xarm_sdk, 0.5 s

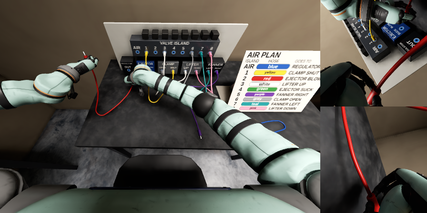R 580 165 43, 49 -7 -87, 21 98 4, 3, tips 15 27 90, 15 48 92, 6 38 53. L 538 314 240, 91 39 -16, -40 91 -10, 3, tips 14 -27 90, 16 -48 91, 6 -38 53. Base. Head 0 52. Camera 122 3 523, 53 0 -85, 0 -100 0
right.set_servo_cartesian([579.7, 164.6, 43.3, 177.3, 29.9, 166.4])
right.set_gripper_position(34)
right.move_thumb(14.7, 27.0, 90.0)
right.move_index(15.2, 48.1, 92.0)
right.move_middle(5.6, 37.6, 52.9)
left.set_servo_cartesian([537.9, 313.7, 240.2, -147.6, 79.0, -124.2])
left.set_gripper_position(33)
left.move_thumb(13.7, -27.1, 89.8)
left.move_index(16.2, -47.8, 91.1)
left.move_middle(5.5, -37.8, 52.9)
base.move(0.0, 0.0, 0.0)
head.move(0.1, 52.0)

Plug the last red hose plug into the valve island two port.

right.set_servo_cartesian([579.5, 161.4, 85.1, 179.2, 28.8, 169.4])
right.set_gripper_position(0)
right.move_thumb(15.6, 34.9, 86.8)
right.move_index(16.4, 40.5, 88.2)
right.move_middle(5.6, 37.6, 52.8)
left.set_servo_cartesian([549.4, 284.7, 313.5, -115.0, 83.5, -101.7])
left.set_gripper_position(0)
left.move_thumb(14.7, -33.3, 87.7)
left.move_index(16.8, -41.8, 88.0)
left.move_middle(5.5, -37.8, 51.9)
base.move(-0.1, 0.0, 0.0)
